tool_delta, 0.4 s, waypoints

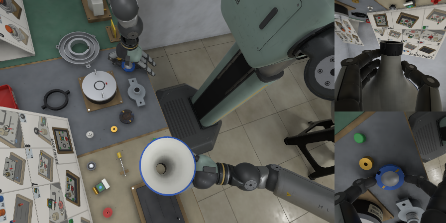R -6 757 464, 0 100 0, 100 0 -6, 50, tips 0 -35 130, 23 102 129, 0 33 131, -23 102 130. L 110 592 57, -99 12 10, -10 -3 -99, 38, tips 0 29 145, 23 -25 146, 0 -26 146, -23 -33 146. Base. Camera 766, 19 92 35, 98 -20 0

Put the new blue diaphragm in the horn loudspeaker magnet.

R500500500500500500484t500503505i500494505m500490500r500494505 L500500500500500500485t500490498i500504499m500508498r500505499 B500500500
